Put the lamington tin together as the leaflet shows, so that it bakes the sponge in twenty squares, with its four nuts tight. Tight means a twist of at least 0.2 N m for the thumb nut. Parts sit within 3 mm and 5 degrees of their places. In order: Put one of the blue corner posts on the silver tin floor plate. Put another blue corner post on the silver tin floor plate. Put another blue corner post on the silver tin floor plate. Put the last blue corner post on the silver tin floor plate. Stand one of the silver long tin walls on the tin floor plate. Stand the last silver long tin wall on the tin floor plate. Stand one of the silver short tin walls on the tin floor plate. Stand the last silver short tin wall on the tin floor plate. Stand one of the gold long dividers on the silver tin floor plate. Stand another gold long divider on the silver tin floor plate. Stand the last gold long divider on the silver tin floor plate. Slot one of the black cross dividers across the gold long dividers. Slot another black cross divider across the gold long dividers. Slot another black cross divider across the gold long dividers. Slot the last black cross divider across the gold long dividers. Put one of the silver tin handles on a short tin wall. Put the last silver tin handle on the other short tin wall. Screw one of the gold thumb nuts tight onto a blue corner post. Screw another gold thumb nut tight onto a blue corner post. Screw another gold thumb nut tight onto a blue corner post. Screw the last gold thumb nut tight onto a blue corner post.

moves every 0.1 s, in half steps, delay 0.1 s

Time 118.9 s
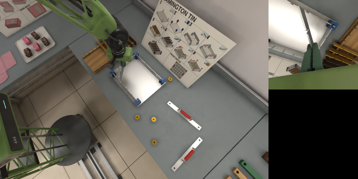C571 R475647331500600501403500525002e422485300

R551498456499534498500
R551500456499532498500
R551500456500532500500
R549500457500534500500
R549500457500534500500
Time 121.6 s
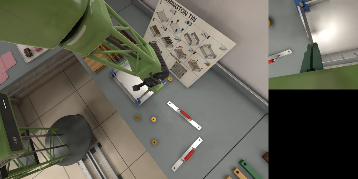C571 R508658302500600500435500576002e445501280

R500500500
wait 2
R500502500
R500506500
R500508500
R500506500
hold
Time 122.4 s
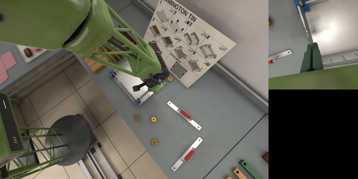C571 R508660302500600500435500576002e446502280

hold
hold
R500504500
R500510500
R500516500
R498518501
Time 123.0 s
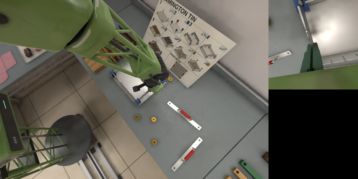C571 R508661302500600500435500576002e447503281

R500520500
R500520500
R500520500
R500518500
R500516500
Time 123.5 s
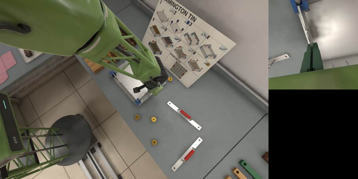C571 R508667302500600500435500576002e449507282

R499512498
R499508498
R500506500
hold
R500502500
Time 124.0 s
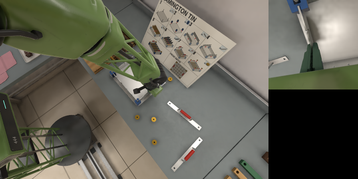C571 R508669302500600500435500576002e450508282

hold
hold
R500502500500500500514
R500502500500500500511
hold
hold
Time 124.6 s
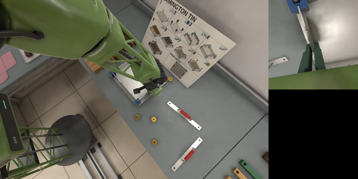C571 R508669302500600500435500576015e450508282

hold
hold
R500492500
R500482500
R500470500
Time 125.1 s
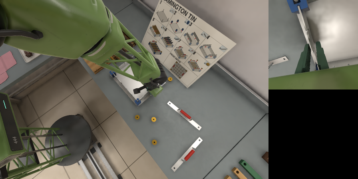C571 R508668302500600500435500576017e449507282

R498460501
R498446504
R493440507
R479456520500498500500
R464476537500492500500
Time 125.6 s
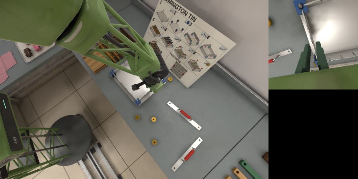C571 R507656303500600500435500576017e444500280

R456492547500482500500
R457496548500472500500
R454498548500468500500
R453500549500466500500
R452500547500466500500
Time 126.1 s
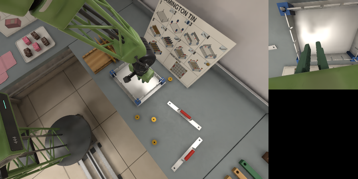C571 R494654317501600500418500558017e436494290

R453500546501468502500
R454500548501468502500
R452498547500466500500
R451498550500466500500
R453500549500468500500
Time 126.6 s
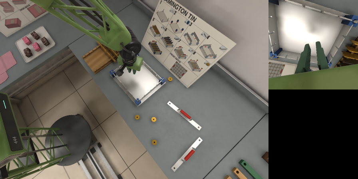C571 R481654330500600500405500530017e429492300

R454502548500468500500
R453500549500466500500
R453500549500466500500
R452500547500468500500
R452502547501468502500
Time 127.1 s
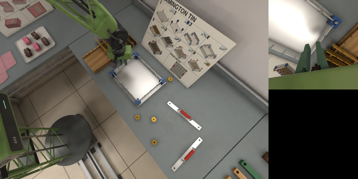C571 R468654342501600500400501500017e421490309

R453500549501466502500
R453500549500466500500
R454500548500468500500
R454500548500468500500
R454500548500466500500
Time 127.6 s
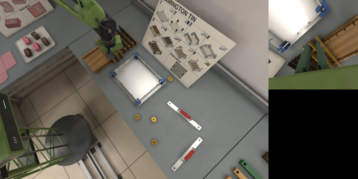C571 R456654355500600500405500469017e413490319

R453500549500466500500
R453500549500468500500
R454500548500468500500
R454500548500468500500
R453506546501478502500
